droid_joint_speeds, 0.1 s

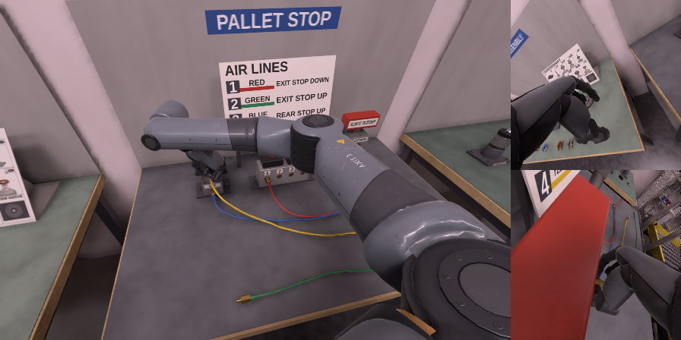R joints 77 35 -74 72 82 -109 172, 633 -151 135, 10 17 -98, -51 -84 -20, 3, tips 17 31 106, 25 57 109, 6 45 64, -14 43 56. L joints 44 141 -48 144 98 -32 38, 439 373 288, 0 0 -100, -100 0 0, 38, tips 17 -9 123, 27 -84 125, 6 -44 75, -13 -40 67. Torso joints 706. Base. Head -28 42. Camera 124 -39 618, 66 -35 -67, -47 -88 0

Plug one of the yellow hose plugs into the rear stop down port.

[-0.04, 0.04, 0.08, -0.03, 0.06, 0.04, -0.10, 1.00, 0.009, 0.006, 0.006, 0.000, -0.010, -0.003, 0.000, 0.000, 0.000, 0.000, 0.000, 0.000, 0.00, 0.00, 0.00, 0.00, -0.01, 0.00, 0.01, 0.60, 0.000, 0.000, 0.000, 0.000, 0.000, 0.000, 0.000, 0.000, 0.000, 0.000, 0.000, 0.000, 0.001, 0.000, 0.000, 0.00, 0.00, 0.00]
